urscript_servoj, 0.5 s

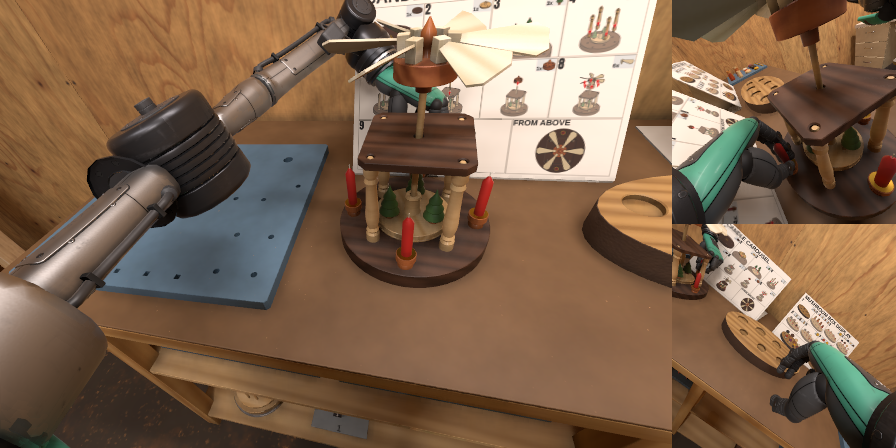R joints 101 125 -59 126 121 -61 -14, 380 -415 192, 24 8 -97, 92 30 25, 32, tips 15 23 124, 24 71 125, 6 70 125, -10 40 66, -21 39 60. L joints 102 19 -70 34 122 -101 -66, 613 116 69, -31 -13 -94, 3 99 -15, 2, tips 17 -38 124, 23 -52 125, 6 -57 125, -10 -43 56, -22 -42 51. Torso joints 147. Base. Head 25 30. Camera 193 37 338, 63 36 -69, 40 -91 -11
servoj([1.7612, 2.1770, -1.0272, 2.1944, 2.1105, -1.0572, -0.2453]) # right
rq_move(169) # right
set_thumb([0.015, 0.023, 0.124]) # right
set_index([0.024, 0.071, 0.125]) # right
set_middle([0.006, 0.070, 0.125]) # right
set_ring([-0.010, 0.040, 0.066]) # right
set_little([-0.021, 0.039, 0.060]) # right
servoj([1.7730, 0.3374, -1.2287, 0.5957, 2.1317, -1.7620, -1.1449]) # left
rq_move(250) # left
set_thumb([0.017, -0.038, 0.124]) # left
set_index([0.023, -0.052, 0.125]) # left
set_middle([0.006, -0.057, 0.125]) # left
set_ring([-0.010, -0.043, 0.056]) # left
set_little([-0.022, -0.042, 0.051]) # left
set_torso([0.147])
set_base([0.000, 0.000, 0.0000])
set_head([0.4293, 0.5263])

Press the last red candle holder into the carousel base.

servoj([1.7580, 2.1713, -1.0237, 2.1914, 2.1081, -1.0578, -0.2417]) # right
set_little([-0.022, 0.039, 0.060]) # right
servoj([1.7437, 0.3327, -1.2301, 0.5879, 2.1168, -1.7486, -1.1676]) # left
rq_move(255) # left
set_thumb([0.014, -0.046, 0.121]) # left
set_index([0.023, -0.049, 0.123]) # left
set_middle([0.006, -0.053, 0.123]) # left
set_little([-0.021, -0.042, 0.051]) # left
set_base([0.000, 0.000, 0.0002])
